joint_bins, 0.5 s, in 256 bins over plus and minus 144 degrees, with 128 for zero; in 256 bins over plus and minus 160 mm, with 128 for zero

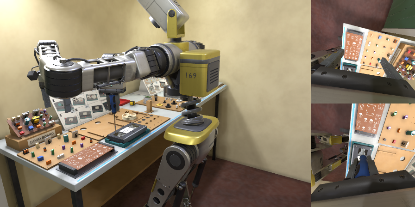R joints 86 -13 -88 93 -94 93 -8, 275 148 979, 0 0 -100, 91 41 0, 25. L joints 70 86 -58 119 95 -101 -58, 335 383 1043, 0 0 -100, 100 -1 0, 110. Torso joints 442. Base. Camera -421 881 1304, 52 -80 -30, -84 -54 -2

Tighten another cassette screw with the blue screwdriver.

129 129 127 123 129 127 68 35 128 128 128 128 128 128 128 255 127 128 128 128
